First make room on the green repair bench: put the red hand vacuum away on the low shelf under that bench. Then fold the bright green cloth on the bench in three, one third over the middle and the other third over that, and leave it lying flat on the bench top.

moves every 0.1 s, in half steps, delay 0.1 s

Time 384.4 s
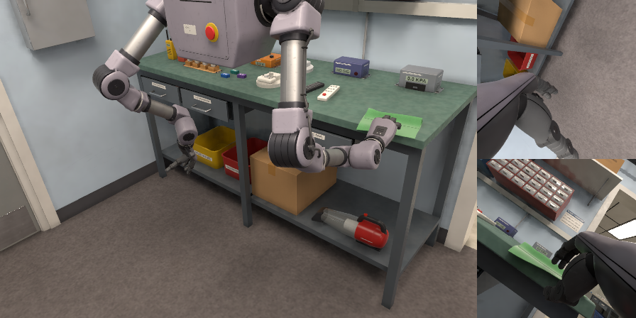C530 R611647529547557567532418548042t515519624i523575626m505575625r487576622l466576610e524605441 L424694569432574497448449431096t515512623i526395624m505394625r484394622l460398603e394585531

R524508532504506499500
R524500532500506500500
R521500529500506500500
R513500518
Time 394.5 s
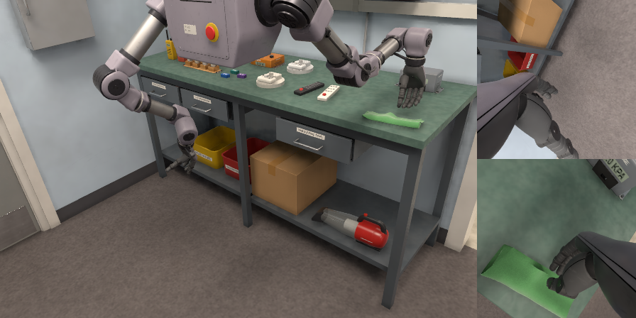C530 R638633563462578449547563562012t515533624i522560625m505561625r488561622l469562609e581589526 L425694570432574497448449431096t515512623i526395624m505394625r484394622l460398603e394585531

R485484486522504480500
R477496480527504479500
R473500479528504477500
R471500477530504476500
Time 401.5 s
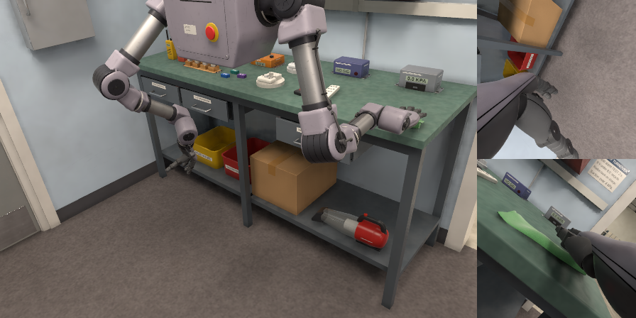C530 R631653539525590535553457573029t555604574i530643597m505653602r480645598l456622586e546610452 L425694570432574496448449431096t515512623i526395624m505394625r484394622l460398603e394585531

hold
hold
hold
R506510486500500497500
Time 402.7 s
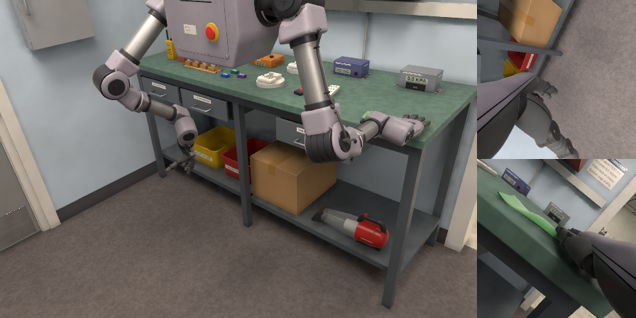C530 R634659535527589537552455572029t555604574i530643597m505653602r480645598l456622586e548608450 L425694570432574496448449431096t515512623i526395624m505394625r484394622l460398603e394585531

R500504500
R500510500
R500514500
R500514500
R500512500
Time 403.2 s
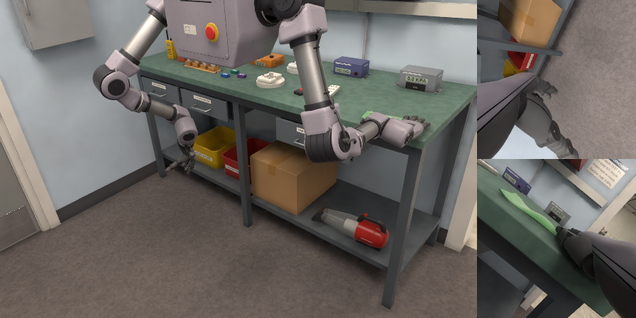C530 R634661535527589537552455572029t555604574i530643597m505653602r480645598l456622586e547609451 L425694570432574496448449431096t515512623i526395624m505394625r484394622l460398603e394585531

R499514499
R499516499i500499502
R499516499t501500500m500500501r500499501
Ri500498504
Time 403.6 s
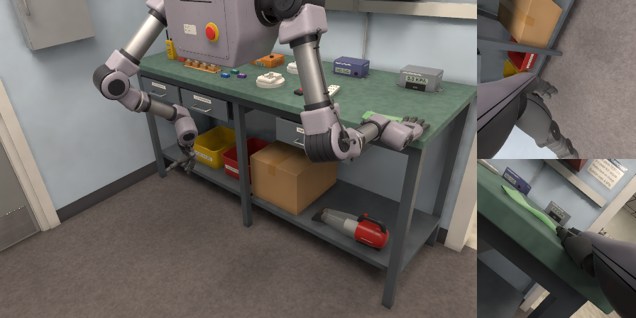C530 R634662535528588538552453572030t555604574i531645594m505654601r480646596l456622586e547609451 L425694570432574496448449431096t515512623i526395624m505394625r484394622l460398603e394585531

Rt499500500i500497504m500499502r500498502
Rt500500501
Rt501500501i500498502m500498502
R497498500499500501500m500498502r500498502
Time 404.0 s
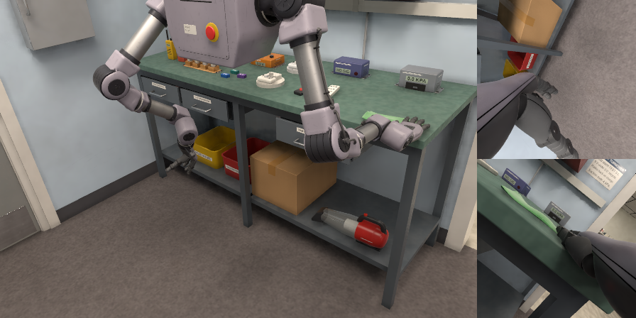C530 R634662535528588539552452571030t555604574i530645595m505654601r480645596l456622586e547609451 L425694570432574496448449431096t515512623i526395624m505394625r484394622l460398603e394585531

R497484500494500503500
R497468500t496502500r500499502
R483448505493504504500t493503500i500500499m500500499r500501500
R465432512490508507500t499500500i500502497m500501499
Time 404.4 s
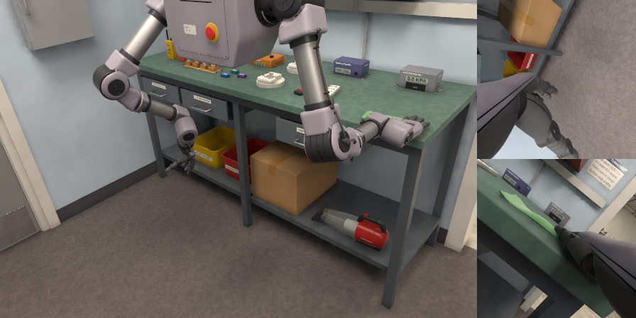C530 R633659535527589537552454572028t556603574i530641600m505653603r480644598l456622586e547609450 L424694570432574496448449431096t515512623i526395624m505394625r484394622l460398603e394585531

R448430520488512511500t496501500r500500499
R439434522487512512500t501499500r500501498
R441444521487512509500t503499500r500500499
R447452518488512508500
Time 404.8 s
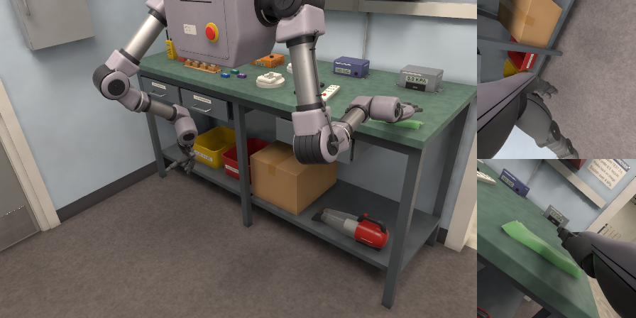C530 R624645538523593528560464571027t552605574i530640601m505654602r480644598l456622586e539610452 L424694570432574497448449431096t515512623i526395624m505394625r484394622l460398603e394585531

R458462516491510508500
R471472510493506507500
R487486504
R496496501
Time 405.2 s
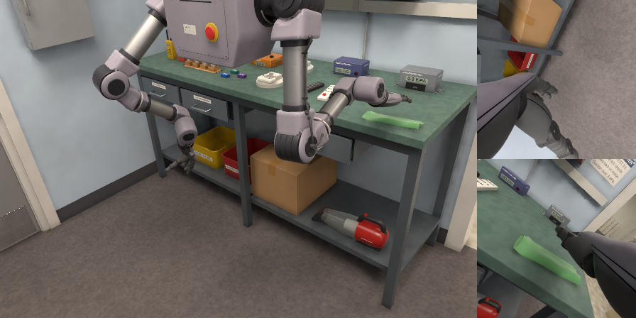C530 R615637541520596520567472569028t556604575i530640601m505654602r480644597l456622586e529614462 L424694570432573497448449431096t515512623i526395624m505394625r484394622l460398603e394585531

hold
hold
hold
hold
R515518481503494497500
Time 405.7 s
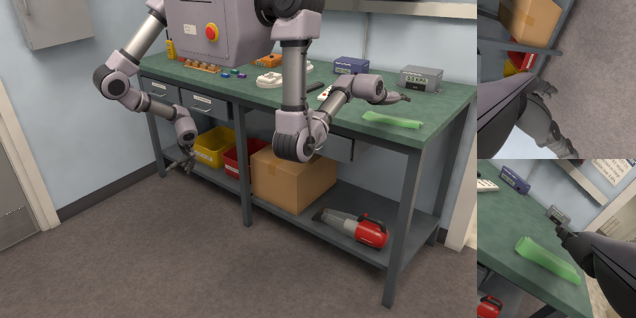C530 R614637541520596519567473569028t556604575i530640601m505654602r480644597l456622586e529614463 L425694570432574496448449431096t515512623i526395624m505394625r484394622l460398603e394585531

R529538460509488495500
R541554441512484492500
R545560436513484491500
R537560448512486492500
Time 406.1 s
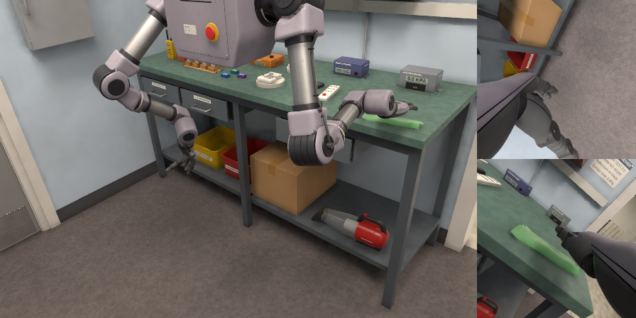C530 R620645533522594526560466573028t556604575i530640601m505654602r480644597l456622586e537609448 L425694569432574496448449431096t515512623i526395624m505394625r484394622l460398603e394585531

R528558462509490495500
R515552481
R505546493
R499528501
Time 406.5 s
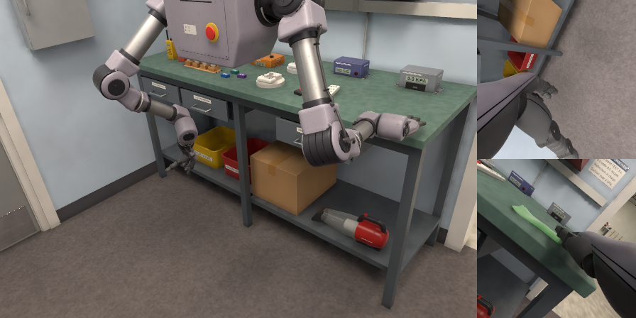C530 R625656526523592532554460574028t556604575i530640601m505654602r480644597l456622586e544603439 L425694569432574496448449431096t515512623i526395624m505394625r484394622l460398603e394585531

R499510501
hold
hold
R500500500
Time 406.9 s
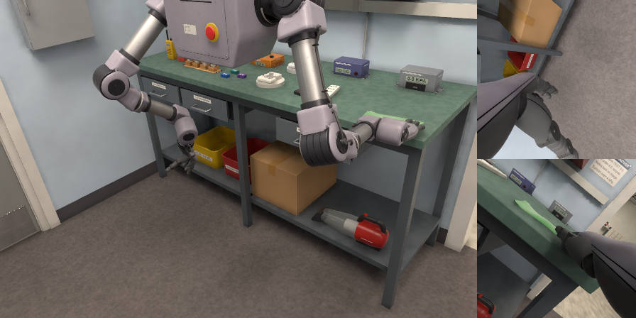C530 R625658527523592532554460574028t556604575i530640601m505654602r480644597l456622586e543604440 L425694570432574496448449431096t515512623i526395624m505394625r484394622l460398603e394585531

R500506500
R500510500
R500512500
R499514499i500503496
R499516499i500503496
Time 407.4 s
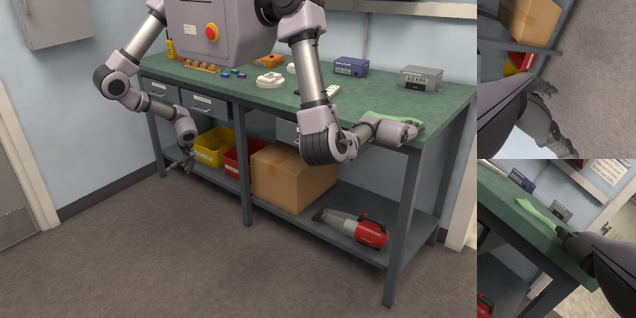C530 R625660527523592532554460574029t556604575i530641600m505654602r480644597l456622586e543605441 L425694570432574496448449431096t515512623i526395624m505394625r484394622l460398603e394585531

R499516499i500503496
Ri500502496m500498502
R497510500i500502496
Ri500502496r500499502
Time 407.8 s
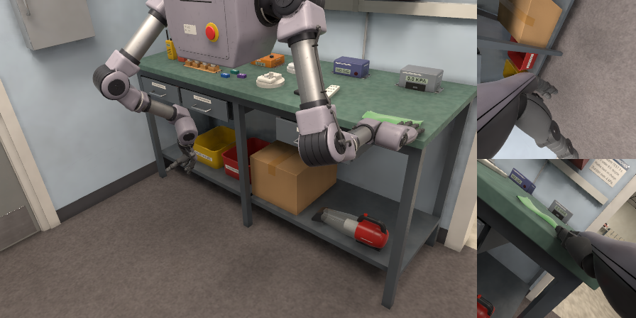C530 R625661527524591534554459574031t556604575i530644596m505656599r480646596l456622586e542605442 L425694570432574496448449431096t515512623i526395624m505394625r484394622l460398603e394585531

R499508499i500501496m500496504
Ri500502495m500495505r500498503
Ri500501497m500495506r500497504
Ri500498503m500495507
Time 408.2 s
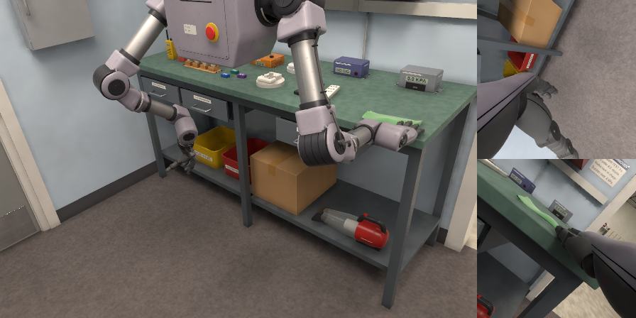C530 R625662527524591534554459573032t556604575i531645593m505656598r480647595l456622586e542605442 L425694570432574496448449431096t515512623i526395624m505394625r484394622l460398603e394585531

R499498499500500500500i500498504m500494507r500496504
R497480500497500503500i500498504m500493508r500497503
R494460500i500498502r500497503
R486436502493502507500r500499500
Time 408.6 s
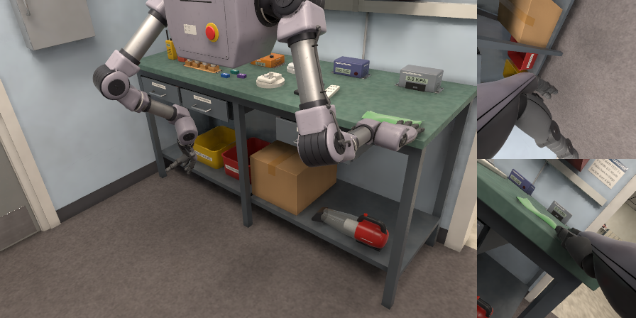C530 R625659527524591533554459574029t556604575i530644595m505651605r480643599l456622586e542604440 L424694570432574496448449431096t515512623i526395624m505394625r484394622l460398603e394585531

R474422507493506507500i500499501m500502498r500501499
R461418511488510508500m500504496r500502498
R454420512487512509500m500504496
R454426512488512511500
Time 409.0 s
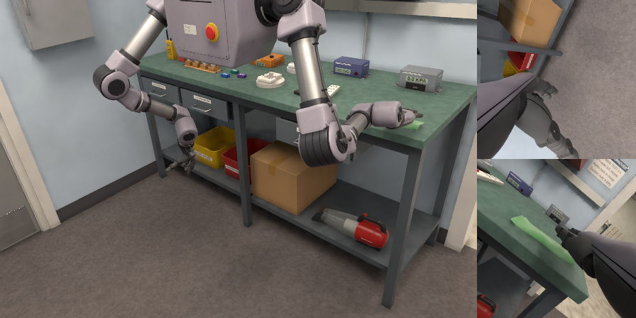C530 R620645527521594527558466574029t556604575i530643597m505651604r480644598l456622586e541602437 L425694569432574496448449431096t515512623i526395624m505394625r484394622l460398603e394585531

R460436509490510509500
R467450508491508508500
R477464507494506505500
R487482504
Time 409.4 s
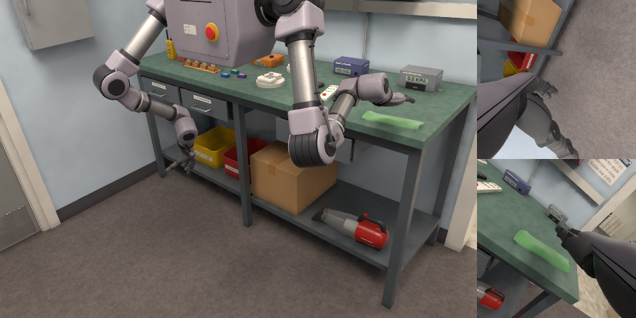C530 R611632529517597518566475571030t556604575i530643597m505653602r480645598l456622586e536605442 L425694570432574497448449431096t515512623i526395624m505394625r484394622l460398603e394585531

R496494501499500501500
hold
hold
hold
